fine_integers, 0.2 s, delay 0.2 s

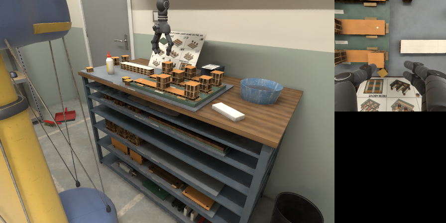R 715 -361 1047, 0 1 -100, 44 90 1, 70, tips 0 -47 176, 15 45 178, -15 45 178. Base. Camera -488 -734 1267, 85 24 -46, 27 -96 1
71523,-36090,104731,-7031,-30596,-166,6963,0,-4696,17643,1517,4486,17789,-1517,4548,17782,0,0,0

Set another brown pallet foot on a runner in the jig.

77772,-25795,104429,-8371,-30219,-47,6996,0,-4725,17645,1517,4570,17793,-1517,4603,17784,-10,-2,-7
